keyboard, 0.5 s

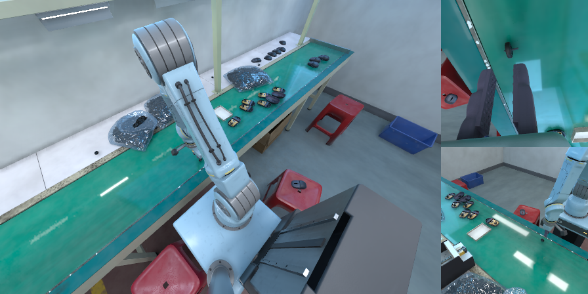R -132 645 412, 0 100 0, -71 0 70, 19. Base. Head -44 55. Camera 732, 0 82 57, 100 0 0

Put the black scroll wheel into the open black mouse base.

> d9 f21 w4 x3
